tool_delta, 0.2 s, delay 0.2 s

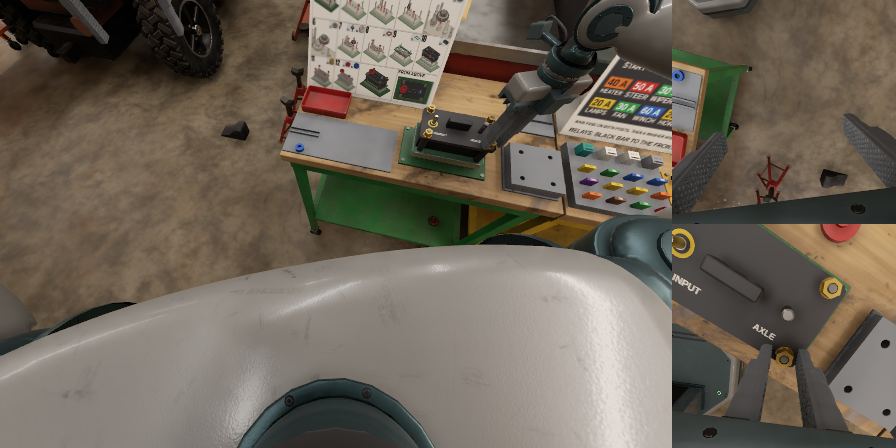R 388 443 386, 0 100 0, 98 0 18, 27. L -369 261 490, 0 100 0, -98 0 -18, 128. Head -10 69. Camera 555, 0 93 36, 100 0 0

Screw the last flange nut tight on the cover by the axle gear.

R501501501500500500473 L500500500500500500500
